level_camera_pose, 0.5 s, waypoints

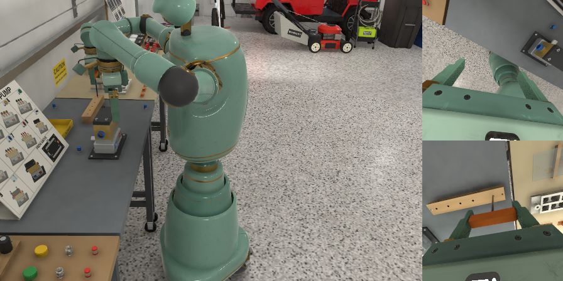R -520 586 1608, 0 100 1, -4 -1 100, 79. L -268 445 968, 0 100 0, -30 0 95, 110. Base. Camera 1567, 2 49 87, 100 -4 0
R370647652500600501496499600079 L433611492500600500470500595110 B500500500

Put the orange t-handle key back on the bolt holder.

R370648652500600501496499600069
